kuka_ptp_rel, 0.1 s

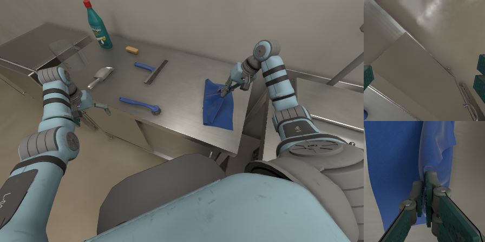R joints 31 46 89 61 -106 36, 436 -387 95, 22 25 -94, 48 81 33, 2. L joints 62 0 38 0 -101 0, 552 212 46, 0 0 -100, 0 100 0, 120. Torso joints 405. Camera 84 -26 571, 50 -20 -85, -37 -93 0

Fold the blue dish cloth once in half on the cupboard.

R: PTP_REL {A1 -1.35, A2 0.67, A3 -2.11, A4 0.25, A5 1.53, A6 -2.12}
R: GRIP(0.0)
